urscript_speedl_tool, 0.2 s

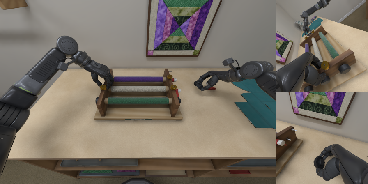R 362 397 447, -44 90 -1, 9 5 99, 33, tips 15 24 124, 23 73 125, 6 71 124, -10 43 56, -22 42 51. L -171 357 399, 1 100 0, -100 1 -1, 11, tips 12 -36 123, 17 -62 126, 1 -62 126, -10 -43 56, -22 -42 50. Base. Head 0 36. Camera 463, 0 70 71, 100 0 0

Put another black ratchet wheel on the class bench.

speedl(in_tool([-0.151, 0.069, -0.016, -0.16, -1.58, 0.06]), a=5) # right
rq_move(206) # right
set_thumb([0.000, 0.000, 0.000]) # right
set_index([0.000, 0.000, 0.000]) # right
set_middle([0.000, 0.000, 0.000]) # right
set_ring([0.000, 0.000, 0.000]) # right
set_little([0.000, 0.000, 0.000]) # right
speedl(in_tool([-0.002, 0.001, 0.002, 0.00, 0.00, 0.00]), a=5) # left
rq_move(254) # left
set_thumb([-0.002, 0.000, -0.005]) # left
set_index([0.000, 0.000, 0.000]) # left
set_middle([-0.001, 0.016, -0.016]) # left
set_ring([0.000, 0.000, 0.000]) # left
set_little([0.000, 0.000, 0.000]) # left
set_base([0.000, 0.000, 0.00])
set_head([0.00, 0.00])
